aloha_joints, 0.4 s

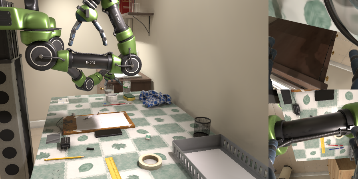R joints -4 76 130 -3 115 2, 273 -202 488, 0 0 -100, 100 0 0, 126, tips 0 -75 146, 12 74 147, -12 74 147. L joints 41 37 78 -30 -115 -47, 531 686 54, 33 34 -88, -94 6 -33, 126, tips 0 75 145, 12 -74 147, -12 -74 147. Torso joints 450. Camera 201 -1233 552, 25 93 -26, 97 -26 0
[0.715, 0.649, 1.355, -0.530, -2.013, -0.820, 1.00, 0.000, 0.075, 0.145, 0.012, -0.074, 0.147, -0.012, -0.074, 0.147, -0.068, 1.323, 2.262, -0.048, 2.002, 0.032, 1.00, 0.000, -0.075, 0.146, 0.012, 0.074, 0.147, -0.012, 0.074, 0.147, 0.450]

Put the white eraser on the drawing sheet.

[0.716, 0.650, 1.356, -0.530, -2.015, -0.822, 1.00, 0.000, 0.075, 0.145, 0.012, -0.074, 0.147, -0.012, -0.074, 0.147, -0.069, 1.324, 2.261, -0.049, 2.001, 0.034, 1.00, 0.000, -0.075, 0.146, 0.012, 0.074, 0.147, -0.012, 0.074, 0.147, 0.460]
